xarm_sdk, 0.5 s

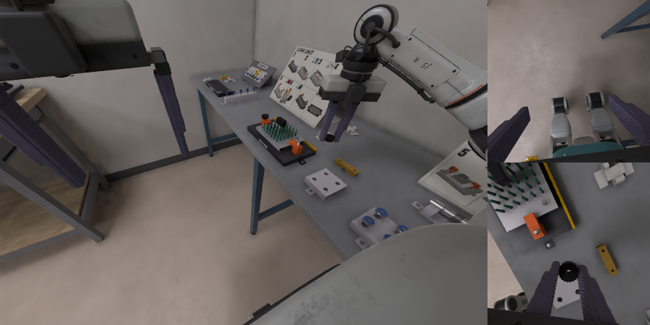R 406 -453 127, -1 0 -100, -54 -84 1, 30. L 371 31 248, 0 0 -100, 0 -100 0, 128. Base. Head -26 43. Camera 145 -36 406, 66 -32 -68, -44 -90 0
right.set_servo_cartesian([405.6, -453.1, 127.0, 179.6, 0.3, -32.6])
right.set_gripper_position(202)
left.set_servo_cartesian([371.3, 30.7, 248.5, 179.9, 0.0, 0.2])
left.set_gripper_position(850)
base.move(0.0, 0.0, 0.0)
head.move(-25.8, 42.9)

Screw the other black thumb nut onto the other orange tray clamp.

right.set_servo_cartesian([461.4, -427.8, 121.3, 179.8, -0.1, -13.8])
right.set_gripper_position(0)
left.set_servo_cartesian([371.4, 30.9, 248.3, 179.8, 0.0, 0.2])
head.move(-25.6, 42.9)
